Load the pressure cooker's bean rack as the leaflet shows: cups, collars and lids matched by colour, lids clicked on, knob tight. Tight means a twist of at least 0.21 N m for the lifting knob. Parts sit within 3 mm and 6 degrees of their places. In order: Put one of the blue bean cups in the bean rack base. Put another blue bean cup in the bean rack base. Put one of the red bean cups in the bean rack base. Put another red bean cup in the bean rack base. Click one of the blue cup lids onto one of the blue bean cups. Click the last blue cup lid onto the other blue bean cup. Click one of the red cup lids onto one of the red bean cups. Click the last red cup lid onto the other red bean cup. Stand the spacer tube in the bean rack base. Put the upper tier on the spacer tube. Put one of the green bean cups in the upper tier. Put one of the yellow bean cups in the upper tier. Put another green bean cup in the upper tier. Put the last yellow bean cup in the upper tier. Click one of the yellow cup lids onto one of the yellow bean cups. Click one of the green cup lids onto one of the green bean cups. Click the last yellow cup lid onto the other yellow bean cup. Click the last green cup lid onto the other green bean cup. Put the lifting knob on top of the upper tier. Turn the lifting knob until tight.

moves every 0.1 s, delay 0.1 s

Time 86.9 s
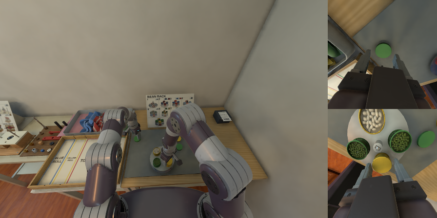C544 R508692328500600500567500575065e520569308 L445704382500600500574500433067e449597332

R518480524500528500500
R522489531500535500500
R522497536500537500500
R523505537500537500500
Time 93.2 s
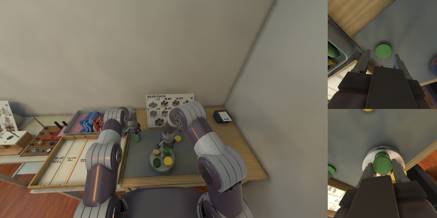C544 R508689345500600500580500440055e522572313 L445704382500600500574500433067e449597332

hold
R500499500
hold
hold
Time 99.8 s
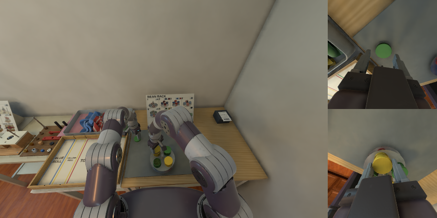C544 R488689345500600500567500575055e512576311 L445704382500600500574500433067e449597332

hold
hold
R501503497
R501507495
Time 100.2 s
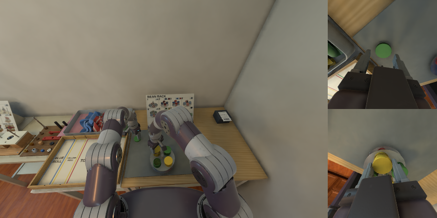C544 R488689346500600500567500575055e512575311 L445704382500600500574500433067e449597332

R501509496
R501508497
R501510498
R501513498
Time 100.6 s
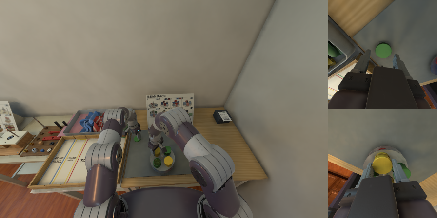C544 R488693344500600500567500575055e511577312 L445704382500600500574500433067e449597332

R500510498
R501507497
R500495497
R500483497
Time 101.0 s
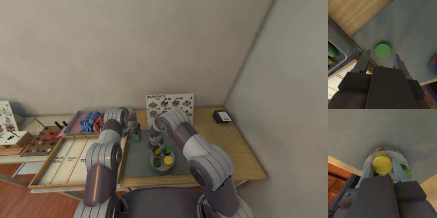C544 R488694345500600501567500575055e510579313 L445704382500600500574500433067e448598333

R500482498
hold
hold
hold
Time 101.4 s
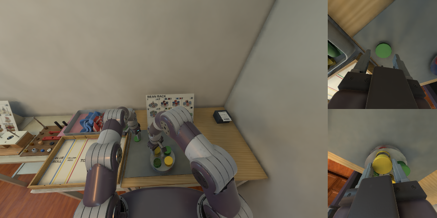C544 R488689344500600500567500575055e511575311 L445704382500600500574500433067e449597332

hold
hold
hold
R501503499 L501510498
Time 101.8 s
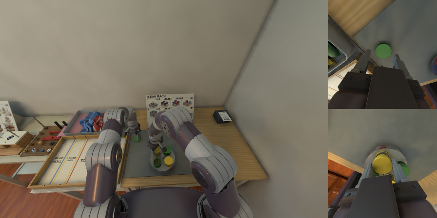C544 R488690344500600500567500575055e511575310 L445704382500600500574500433067e449597332

R501508500 L502521498
R501510500 L502523498
R501507500 L501517498
R501504498 L501510497
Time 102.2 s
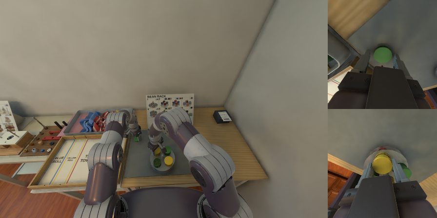C544 R488693344500600500567500575055e511577312 L446712381500600500574500433067e449603333

L501504497
L501501498
hold
hold
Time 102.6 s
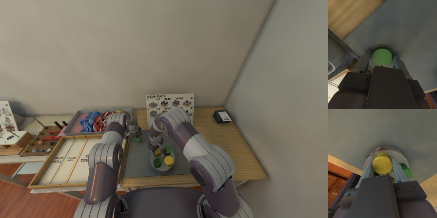C544 R488694344500600500567500575055e511578312 L446714381500600500574500433067e449605334

R501500499500500500514 L500499499500500500478
R501500499500500500509
L501499499
hold
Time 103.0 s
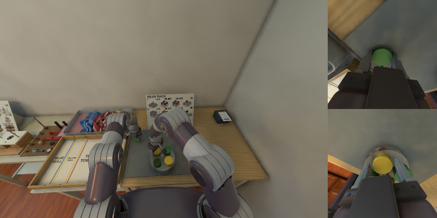C544 R488694344500600500567500575064e511578312 L446714381500600500574500433055e449605334

R501497499 L502497499
R501486500 L504487496
R503476503 L508475491
R517480515500499500500 L516468480
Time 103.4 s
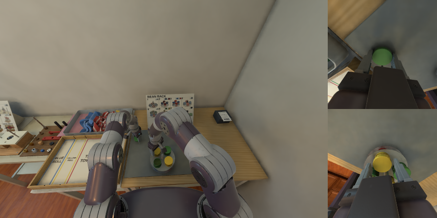C544 R488692344500600500567500575064e511577311 L446712380500600500574500433055e449603333

R531490529500498500484 L523466470
R537498538 L529469464
R538502539500498500500 L531473462
R539504539 L531477460
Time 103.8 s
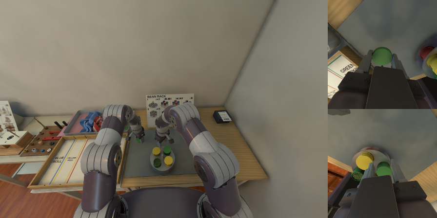C544 R500687357499600499565501576048e519575316 L456698368500600501574501433055e454586327

R540505537501498499500 L530480459
R541507538 L531482458
R541510538501498499500 L532483458
R540513538501498500500 L533485457
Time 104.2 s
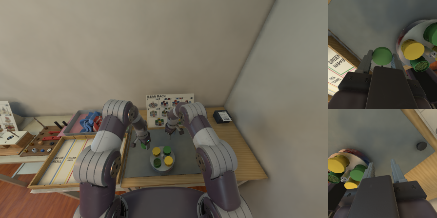C544 R517689373500600499563501578048e529582325 L469690351500600501575501433055e463572318

R539515538501498500500 L534488456
R538517536 L536493456
R535519533502498499500 L536498458
R527521525 L528506466
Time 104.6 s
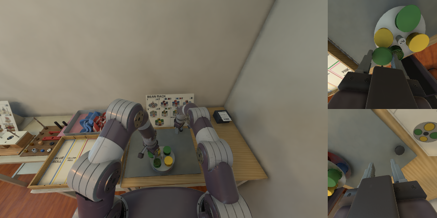C544 R533696389499600499561502579048e538595333 L484686333499600501575501433055e472564308

R518520517 L517512477
R508513508 L507509488
hold
R499500499501499500500
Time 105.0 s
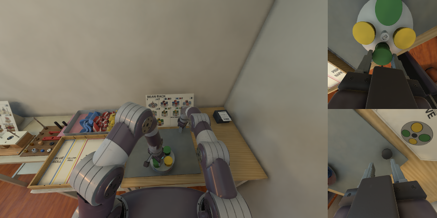C544 R539703395500600500560500580048e543608337 L490689325500600500574500433055e479566305

hold
hold
L500500499
L500500497 B502500500
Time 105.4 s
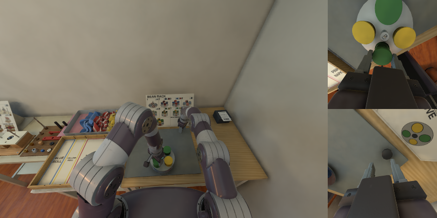C544 R540703396500600500559500580048e543608337 L490689325500600500574500433055e479566305

L500499493 B506500500
R499499500 L500499490 B509500500
L500500489 B511500500
L500500489 B511500500
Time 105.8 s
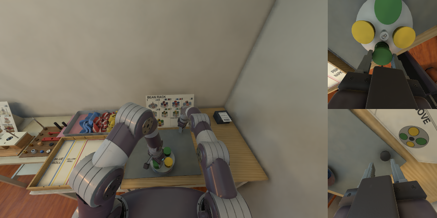C544 R539703396500600500559500580048e543608337 L490689323500600500574500433055e480565304

L500499491 B510500500
L500499493 B506500500
hold
hold
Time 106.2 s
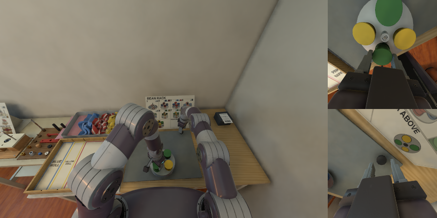C544 R539703395500600500559500580048e543608336 L491689319500600500574500433055e481565302

hold
L499499499
hold
hold
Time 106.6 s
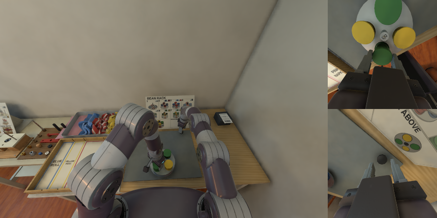C544 R539703396500600500559500580048e543608337 L490689319500600500574500433055e481565303

hold
hold
L499503498
L498507497
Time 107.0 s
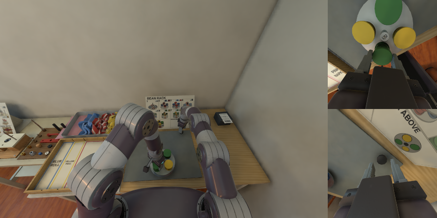C544 R539703396500600500559500580048e543608337 L490689319500600500574500433055e481565303

L498509498
L499508499
L500509499
L500511498
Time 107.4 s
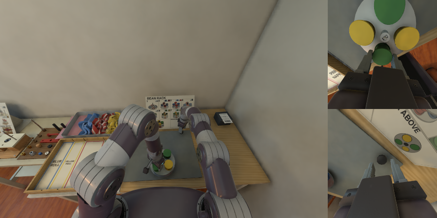C544 R539703396500600500559500580048e543608337 L490693319500600500574500433055e482567304

L500510499
hold
L500494498
L500483497
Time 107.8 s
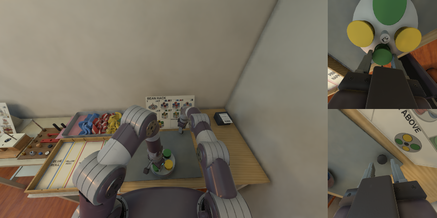C544 R539703396500600500559500580048e543608337 L490695320500600500574500433055e482569306

L500483497
hold
hold
L500499500
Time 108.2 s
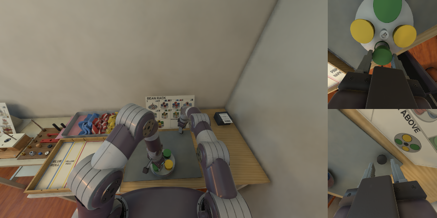C544 R539703396500600500559500580048e543608337 L490690318500600500574500433055e481565303

hold
hold
hold
R498507498500506500500 L500504501
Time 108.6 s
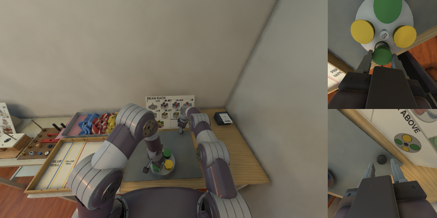C544 R539703396500600500559500580048e543608337 L490690318500600500574500433055e481565302

R497515499500512500500 L500510502
R497517499500514499500 L499510502
R498513499500513499500 L500507501
R499508499500509500500 L500504499500500500500
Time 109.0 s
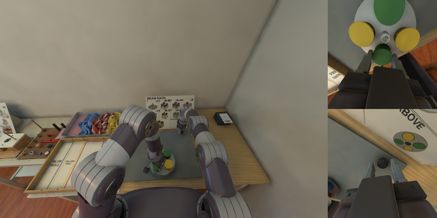C544 R538709395500600500572500570048e542613337 L490693319500600500574500433055e482568305

R500503498500505500500
R500500499 L500500499
hold
hold
